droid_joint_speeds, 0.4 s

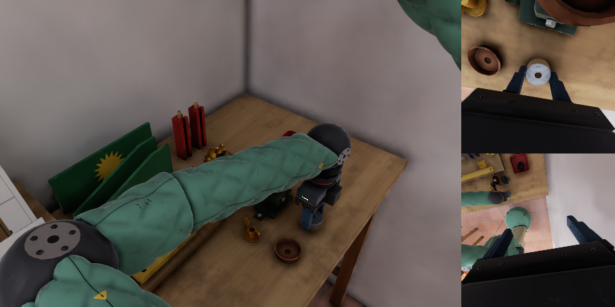R joints 127 -19 69 95 48 115 88, 503 -542 680, 0 0 -100, 0 -100 0, 110. L joints 91 3 -101 105 -92 79 -79, 553 -258 30, 0 0 -100, -2 -100 0, 48. Torso joints 584. Camera 352 269 668, 50 -59 -64, -77 -64 -2

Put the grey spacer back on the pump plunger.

[0.00, 0.00, 0.00, 0.01, 0.00, 0.00, 0.00, 0.00, 0.19, 0.03, 0.20, 0.04, 0.23, 0.15, -0.02, 0.66, 0.002]
